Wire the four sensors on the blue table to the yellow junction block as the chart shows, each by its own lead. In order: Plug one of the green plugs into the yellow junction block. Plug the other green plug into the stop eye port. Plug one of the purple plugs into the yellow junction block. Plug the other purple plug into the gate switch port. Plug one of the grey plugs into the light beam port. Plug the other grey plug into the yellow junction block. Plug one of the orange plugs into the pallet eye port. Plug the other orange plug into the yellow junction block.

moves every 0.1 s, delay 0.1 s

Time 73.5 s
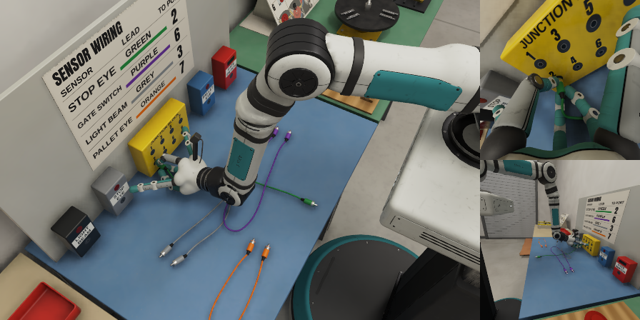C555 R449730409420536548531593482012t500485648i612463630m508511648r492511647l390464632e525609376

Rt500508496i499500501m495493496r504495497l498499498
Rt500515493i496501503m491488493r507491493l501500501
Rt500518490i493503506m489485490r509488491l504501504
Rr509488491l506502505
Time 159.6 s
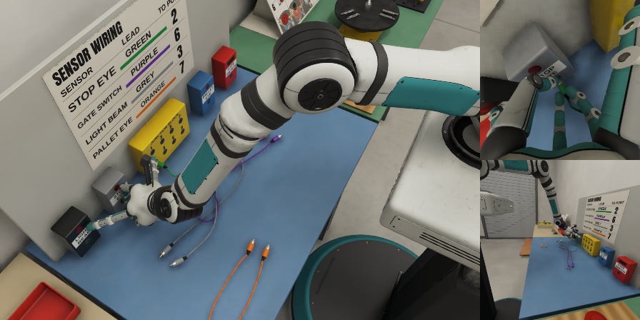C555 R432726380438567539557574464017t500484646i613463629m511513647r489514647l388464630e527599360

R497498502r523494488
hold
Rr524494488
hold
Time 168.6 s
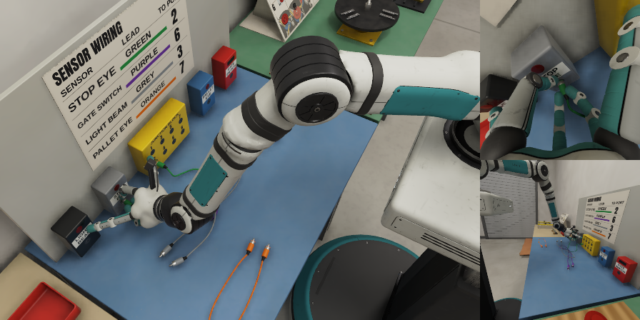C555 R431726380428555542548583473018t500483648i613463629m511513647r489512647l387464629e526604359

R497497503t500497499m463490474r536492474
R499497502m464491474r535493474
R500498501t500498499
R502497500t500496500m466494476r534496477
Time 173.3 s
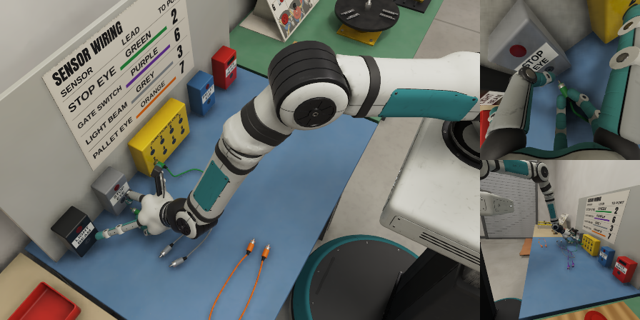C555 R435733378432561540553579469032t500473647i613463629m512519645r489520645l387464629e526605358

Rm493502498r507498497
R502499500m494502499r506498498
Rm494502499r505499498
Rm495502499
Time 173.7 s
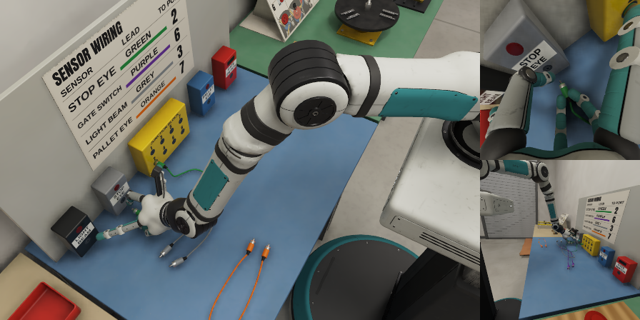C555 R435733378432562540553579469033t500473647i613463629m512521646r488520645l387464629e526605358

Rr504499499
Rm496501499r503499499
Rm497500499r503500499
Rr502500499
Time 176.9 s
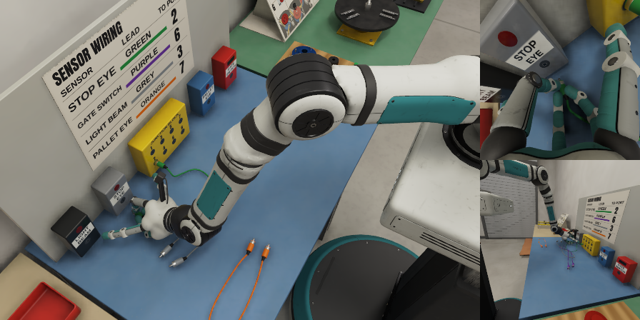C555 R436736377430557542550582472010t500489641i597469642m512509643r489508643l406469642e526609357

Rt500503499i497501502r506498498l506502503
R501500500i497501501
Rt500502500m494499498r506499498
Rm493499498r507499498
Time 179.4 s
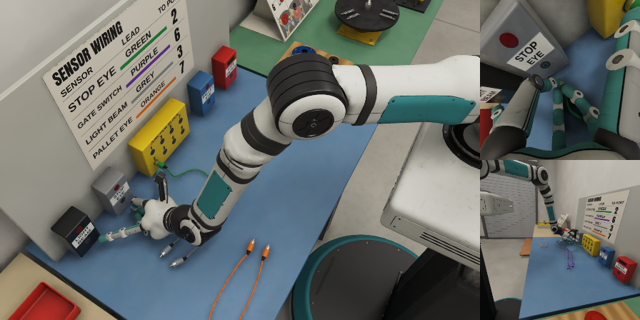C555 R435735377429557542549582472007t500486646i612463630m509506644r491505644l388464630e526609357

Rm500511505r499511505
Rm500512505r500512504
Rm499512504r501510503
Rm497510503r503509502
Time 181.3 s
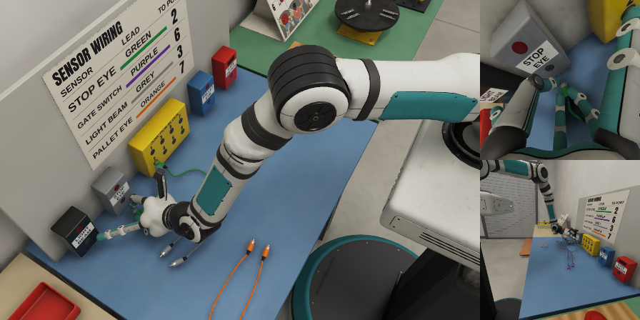C555 R435731377429557542549582472022t500486647i612463630m511518650r488517649l388464630e526604357

R501490501m486494493r515495494
R501492500500500500500m485493493r515494493
R501493499m485492492r515493493
R500495500m484492492r515493492
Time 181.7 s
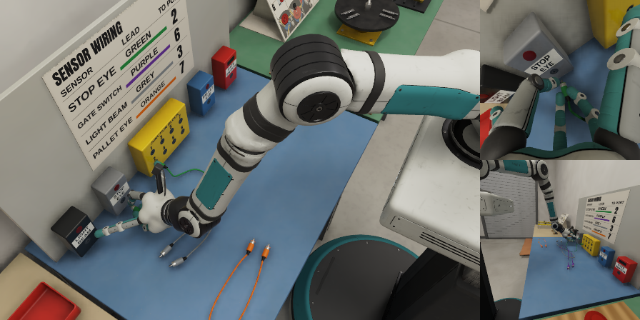C555 R435728377429557541550582471020t500486647i612463630m511516649r489515649l388464630e527601357

R501497501m483492492r516493492
Rm483493492
Rm483493491r517494492
Rm482494491r518495492
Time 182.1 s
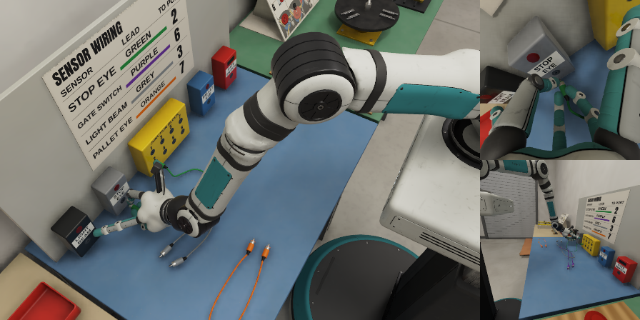C555 R435727377429557541550582471016t500486647i612463630m511512648r489512647l388464630e527601358

hold
Rm481495491r519496492
hold
R502499500m480495491r520496492
Rr520496491
Rm479494490
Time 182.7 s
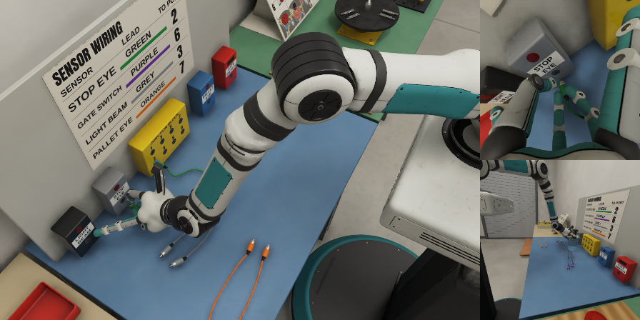C555 R435727377429557541550582471015t500486646i612463630m511512647r489511647l388464630e527601357

Rr521496491
Rm478494489
R500498501r522497490
R498497502500499500500m477495489
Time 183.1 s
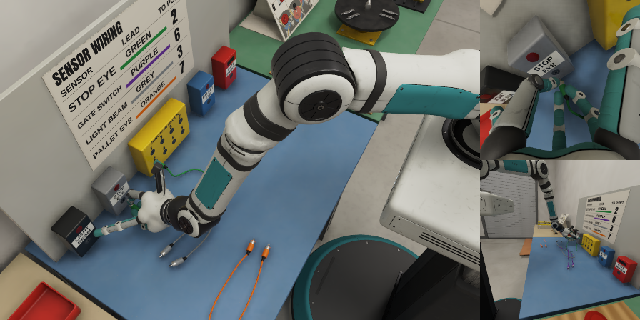C555 R435727377429557541550582471015t500486646i612463630m511511647r489511647l388464630e527601357

R497497502r523497490
R497497503500499500500m476494488r523497489
R497498503
R496498503m475494488r524497489
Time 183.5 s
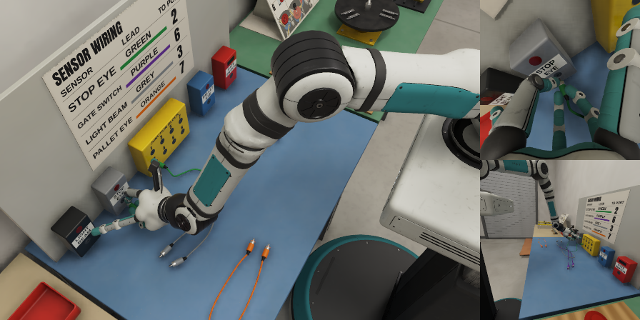C555 R433726378429558540550582472015t500486646i612463630m511511647r489511647l388464630e527601359

R497499503
R498499503m474494487r525497488
R498499502
R498498502r526497488
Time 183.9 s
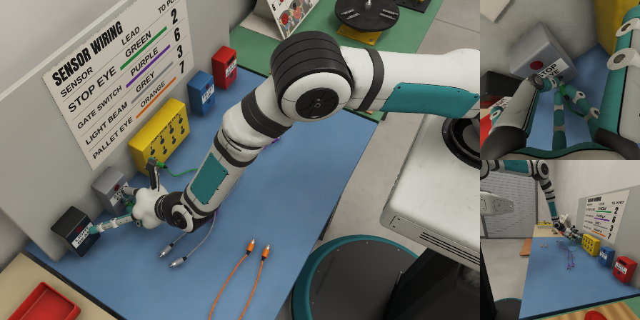C555 R432727379429558540551582472015t500486646i612463630m511511647r489511647l388464630e527602359

R497498503m473494486r526497488
R497498503r527497488
hold
R498497502m472494485r527497487
Rr528497487
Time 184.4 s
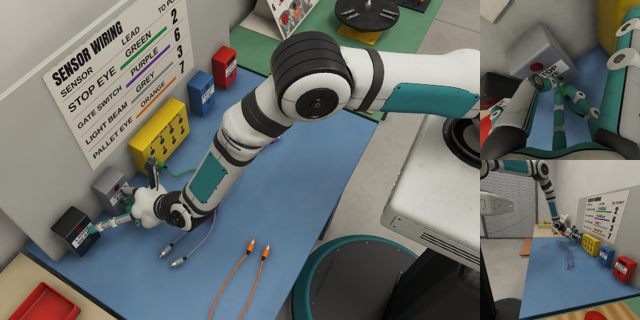C555 R431727380429558540551581472015t500486646i612463630m511512647r489511647l388464630e527602360

Rm471494485
Rm471494484r529496486
Rm470493484
R497497502501500502500
R497497502501500503500m470493483r530496485
R496496502501500503500m469493483
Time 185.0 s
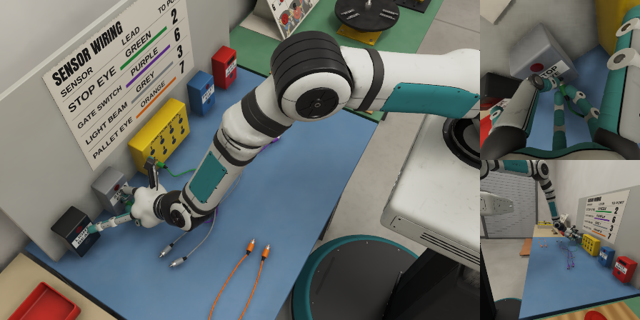C555 R431727380429557540550582472015t500486646i612463630m511512647r489512647l388464630e527602359

R496497503502500504500r531496485
R496497503502500505500m468492482
R496498503503500506500r531495484
R495498503504500506500m467491481r532494484
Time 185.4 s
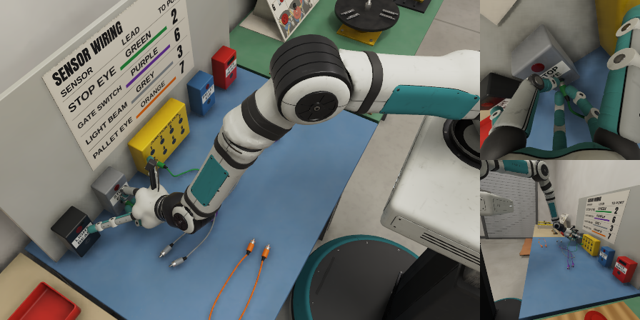C555 R431726380426553542546585475016t500486646i612463630m511513648r489513648l388464630e526604359

R495498503504500507500r532494483
R495498503504500508500m467490480
R495498503504500508500r533493482
R495497503504500508500m466489479
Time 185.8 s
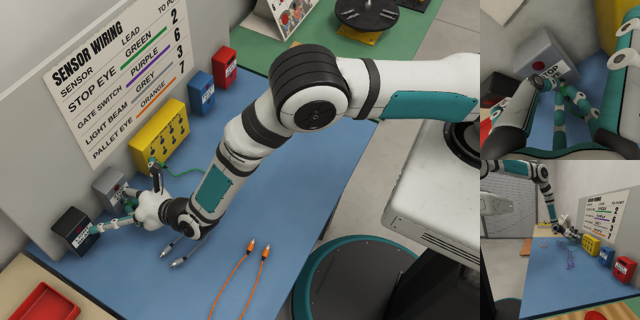C555 R431727380423546544540589478017t500486646i612463630m511513648r489513648l388464630e526608358

R494497503503500506500
Rm466488478r534492481
Rm465488478
Rm465487477r534492480
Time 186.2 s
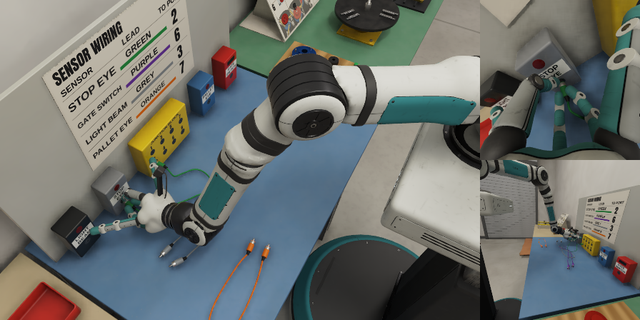C555 R431727380421541545536591481016t500486646i612463630m511513648r489513648l388464630e525609357

hold
R494496504m464487476r535491479
R494495504
Rm464486475
R493495504r536490478
R493494505m463485474
R492494505501500503500r536490477
R491494505m463485473r537490477
R491494506m462484473r537489477
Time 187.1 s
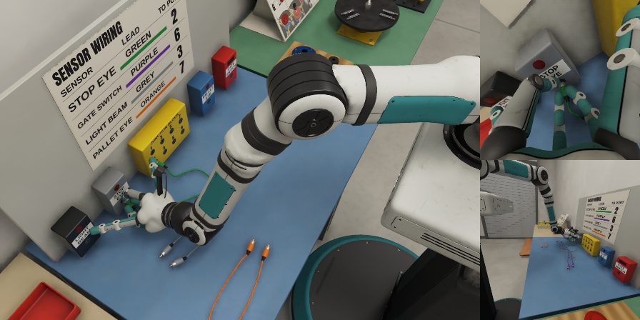C555 R431726380421541545537591481016t500486646i612463630m511513648r489513648l388464630e525609357

R490494506m462484472r537489476
Rr538489476
Rm462483471r538489475
Rm461484471r539489475
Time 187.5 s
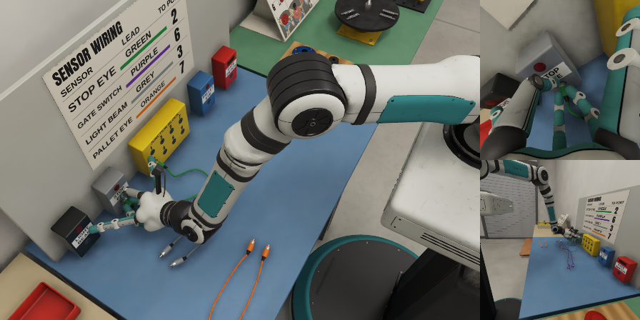C555 R430726380421541545536591481016t500486646i612463630m511513648r489512647l388464630e525609358

hold
Rr539489474
R493495505r539488474
R492495505m461484470
Rr540488473
R491495505
R491495506
Rm460485470r540487472
hold
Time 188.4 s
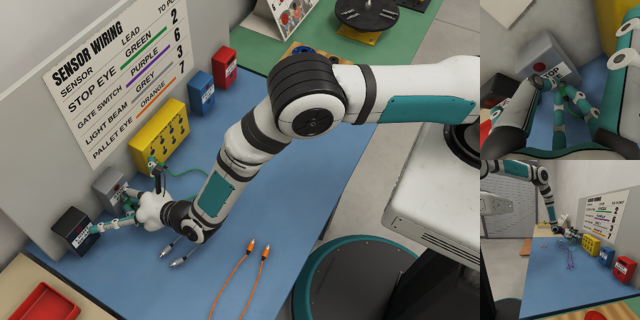C555 R430726380421541545537591481015t500486646i612463630m510512647r488511647l388464630e525609358

hold
Rm461485470
Rr540488472
hold
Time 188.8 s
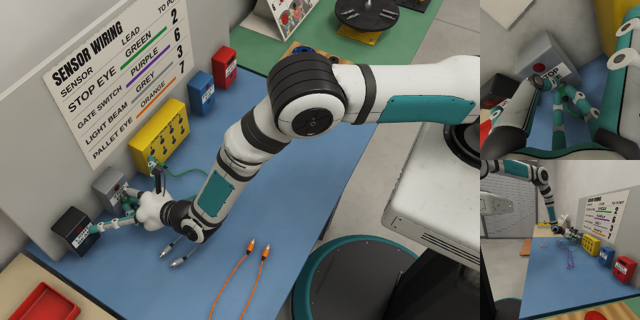C555 R430726381421541545537591481014t500486646i612463630m510512647r488508647l388464630e525609358

hold
R490494504
hold
R489494504
hold
R490496503r532496477
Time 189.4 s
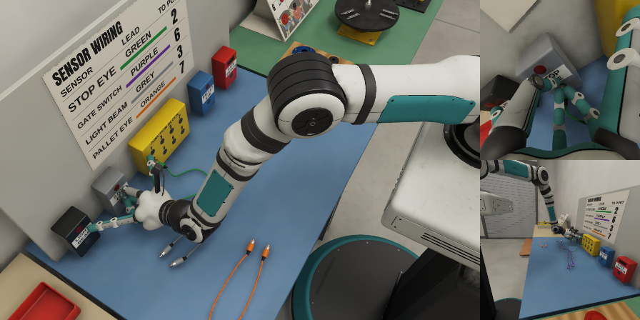C555 R429725381420540545535592481007t500491643i612463630m495509640r514495628l388464630e525610358

Rm491497495r495513511
R495500502t500492505i499501501m514500508r475519526
Rt500490506i499501501m521502512r472520528
Rt500490506m521501510r477517520
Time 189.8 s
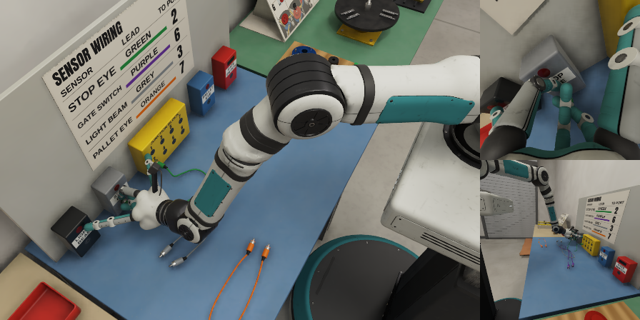C555 R428725381420539545535592481010t500491644i613464629m488513639r510495632l388464630e525610358

Rt500488506i500500499m521500509r486516513
Rt500490504m520500507r486514512
Ri501499499m519501506
Rt500493502m519501505r489510509
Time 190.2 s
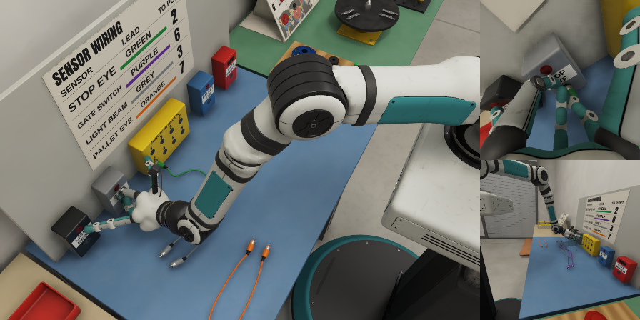C555 R428725380420540545535592481003t500487645i613464629m498513645r502500638l388464630e525610358

Rt500494502m519500505r490511509
Rt500496501m519500505
Rt500496501m518501504r495511507
Rm510501501
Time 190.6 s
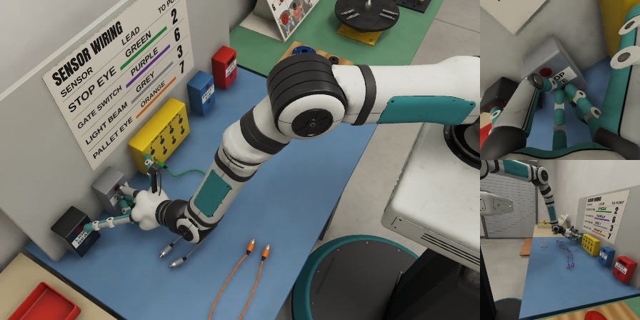C555 R428725381420540545535592481012t500491642i614463628m516512649r492510646l388464630e525610358

Ri499501501m497499498r500501500
Rt500497503i496501503m490496496r502497498l501500501
R499498502t500500501i494502505m487494494r504495496l505502504
R502498501t500498502i496501504m492495496r503497497l507502506
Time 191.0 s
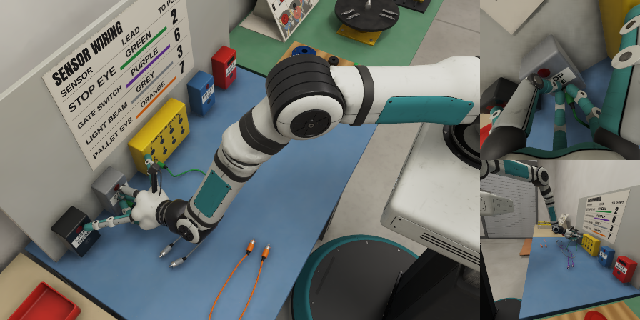C555 R428725381420539546534592481003t500492641i612464629m508508645r494508644l390465632e525610358

R505497499t500496503i498500502m497500499r500500499l504501504
R506495497t500493504m500504501r497504502l498499498
R507494496t500489504i501500499m504509502r494509503l495498495
R508495496t500494503i504499497m503506502r497506502l496499496
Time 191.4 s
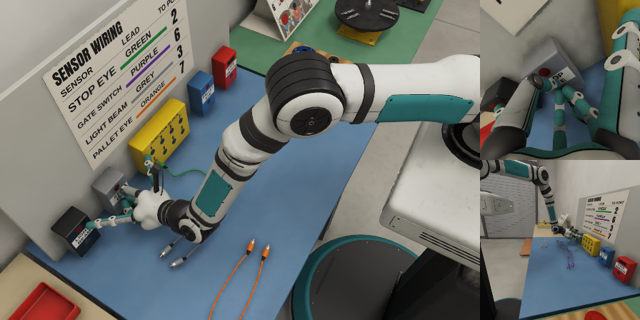C555 R430724380420539545534592481016t500483646i609464632m509512645r491512646l392465634e526608357

R507496497t500494501i504499496m504506501r496506501l497499498
R506496497t500494501m504506501r496506501
R505496498t500491500i501500499m506508500r494508500l496499496
R504498499t500492500m505508500r494508500l496499496
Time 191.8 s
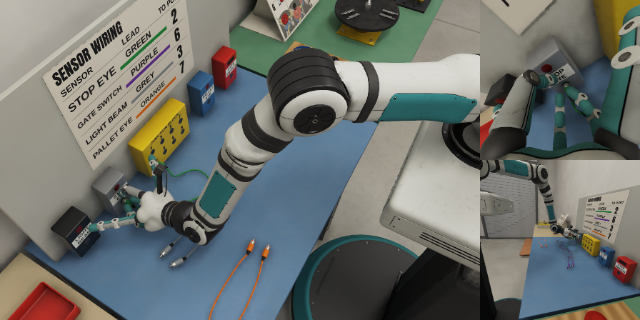C555 R432722379420539545534592482033t500475647i613463629m514519646r486519646l390464631e526606356

Rm504505500l497499497
hold
Rt500499500
hold
hold
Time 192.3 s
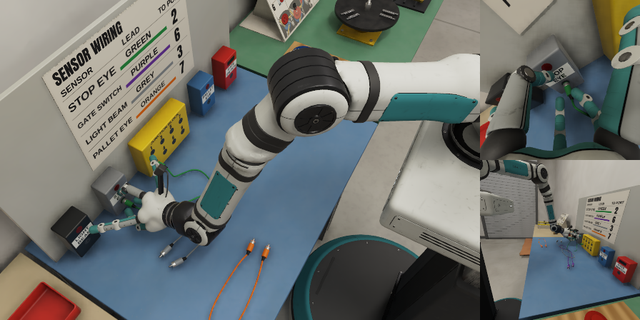C555 R432723379420539545534592482042t500471646i613463629m517523646r483524646l388463629e526606356

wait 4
R501500500
R500502500
R500505501501500500500
R500507501
R500508501501501500500
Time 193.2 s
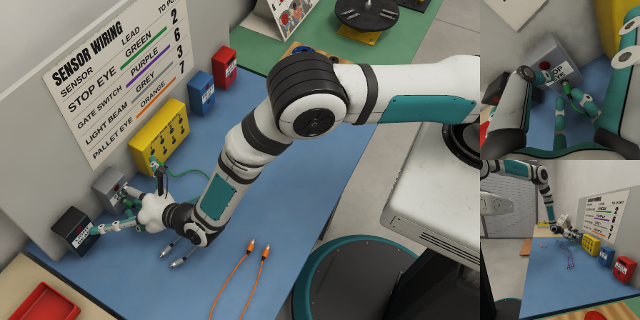C555 R431725379420539546534592482042t500471646i613463629m517523646r483524646l388463629e526609356

R501508501
R501508501
R501508501500501501500t500502500m499500500r501499500
R501507501t500501500
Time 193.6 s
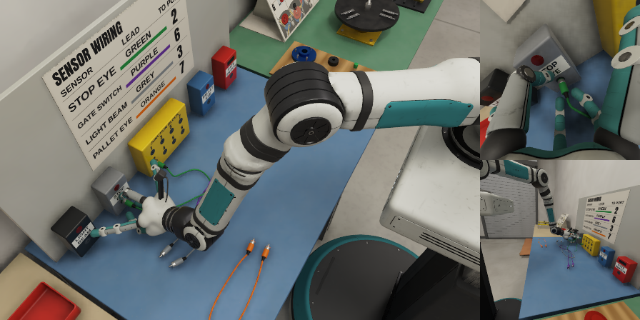C555 R431729379421538547534592482042t500471646i613463629m517523646r483524646l388463629e525613356

R501504501i498500502l501500501
R501502501501500500500t500501500i500499500m499499500r501498500l499500500
Ri499500501m500501500r500499500l501500501
R501498500500500500500m500501500l502501502
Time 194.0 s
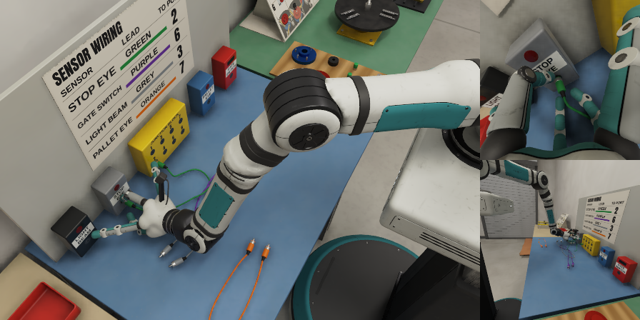C555 R431731379421538548534593483038t500473646i612463629m516522646r484522646l387463629e525615356

R502498500i500501500m500501500l501500500
Rt500502499m499499500r501499500l499500499
R502498501t500503500i501500499r502498500l497499497
Rt500506500m497496500r504496500
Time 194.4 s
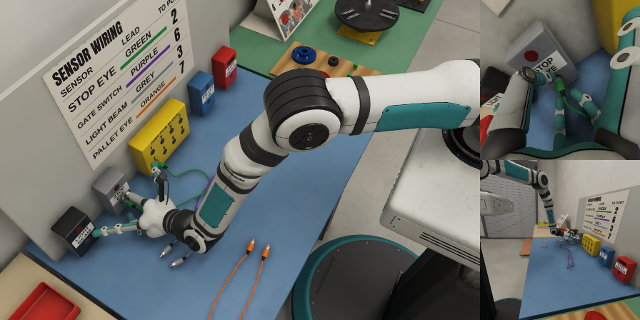C555 R431731379421538548534592483036t500475646i612464630m516521646r484521646l391465633e525615356

Rt500504501m495494501r505493501
R502498501t500504500m495493500r503496500
Rt500505500m497496500r503496500
Rt500502499r502498499
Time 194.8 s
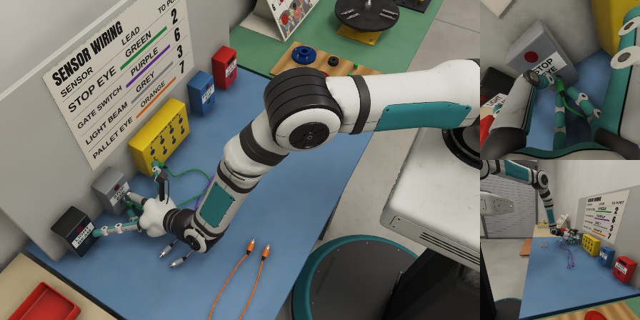C555 R432730380421538548534592483023t500480647i612464629m511515647r488516647l390464632e525614356

Rt500506498i498501502m497496498r504495498l498499498
Rt500501500i501500500m499499500r501499500l497499497
Rt500503499i499500500m498498499r501498499
Rt500506497i496501504m496495497r503495497l500501500
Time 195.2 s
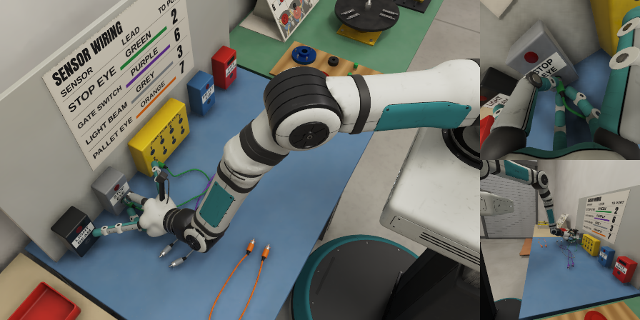C555 R431730380421538548534593483017t500484646i613464629m510514646r490513646l390464632e525614356

Rt500501501i500500499m499499501r501498501l497499497
Rt500498502i503499497r501498501
R501499500t500502499i503499497m499498499r501498499l496498496
Rt500511495i496501503m494491495r506492495l500500499
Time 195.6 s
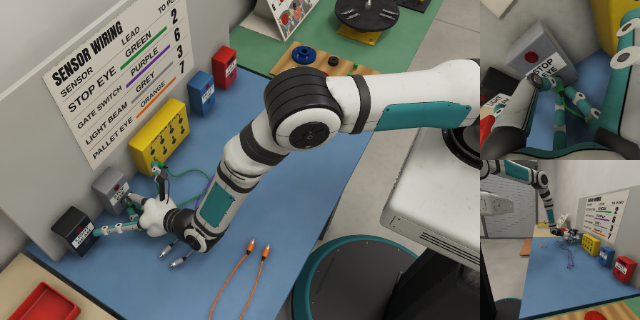C555 R431730379421538548534593483013t500485646i612464630m509512646r492511646l391464632e525614356

Rt500512494i494502505l504501503
Rt500510495i494502505l506502505
Rt500510494i494502505m494492495r506493495l504502504
Rt500511494i494502505r506492495l502501502
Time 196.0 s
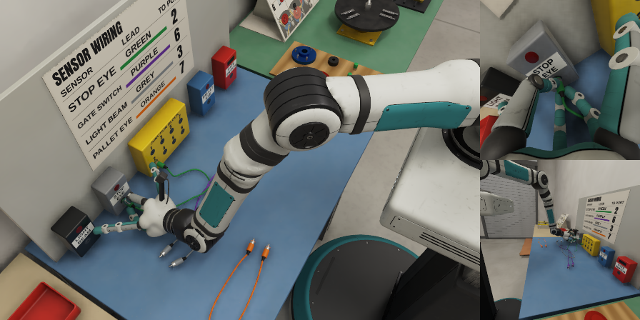C555 R431730380421538548534593483011t500487645i605466636m508511646r492510646l398467639e525614356

Ri494502504m494491494l502501501
Ri494502504r506492494
Rt500512493i494502504m493491494
Ri493502504r507491494
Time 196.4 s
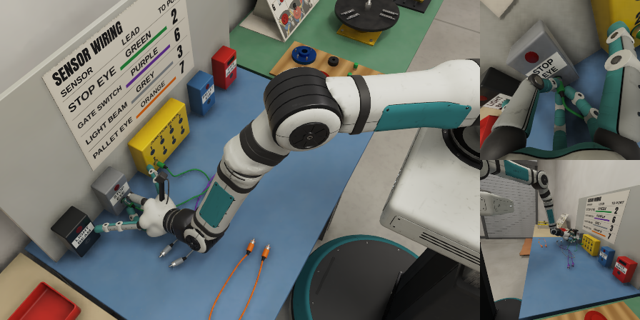C555 R431730379421538548534593483011t500487646i598468641m508511646r492510645l404469643e525615356

Ri493502504
Rt500514492m492489493r508490493
Ri495502502
hold
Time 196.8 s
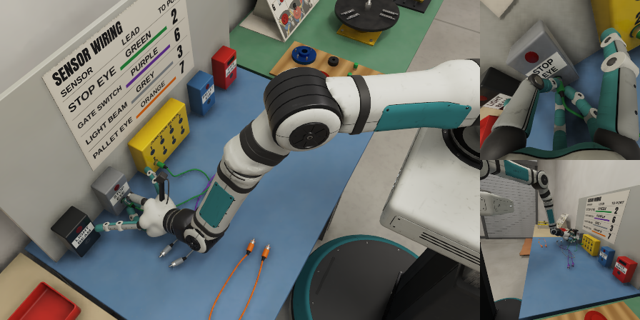C555 R431730379421538548534593483010t500487646i589471645m508511646r492510646l405469643e525615356

R500499501m492489492
R499498501
R498498502
R497497503
R496497504
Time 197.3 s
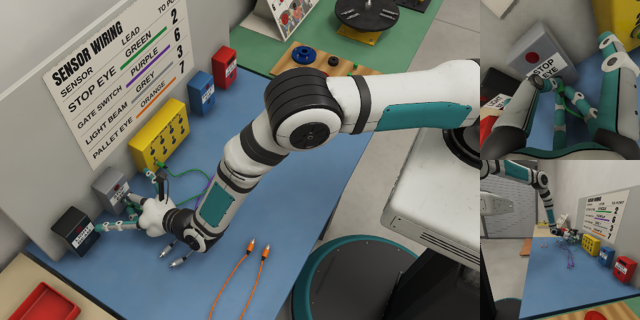C555 R431730380421538548534592483010t500487645i589471645m508511646r493510646l405469643e525614356

R495497504
R494498504
R494498504
R495497504
